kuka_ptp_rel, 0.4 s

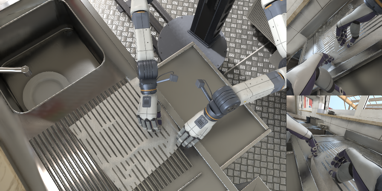R joints 78 -17 -89 33 -104 22 -148, 693 280 889, 7 52 -85, 86 40 32, 15, tips 15 32 124, 21 63 125, 4 63 126, -12 63 122, -28 65 109. L joints 58 61 -51 91 65 -66 17, 621 380 898, -3 1 -100, -99 13 3, 96, tips 15 12 123, 21 -105 124, 4 -106 125, -13 -107 122, -28 -103 103. Torso joints 628. Camera 964 425 2056, -26 -22 -94, -69 73 2

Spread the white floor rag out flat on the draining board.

R: PTP_REL {A1 -0.06, A2 -0.23, A3 0.15, A4 -0.43, A5 0.33, A6 -0.01, A7 -0.54}
R: GRIP(23.5)
R: SET_thumb({thumb_x -1.2, thumb_y -4.1, thumb_z 0.5})
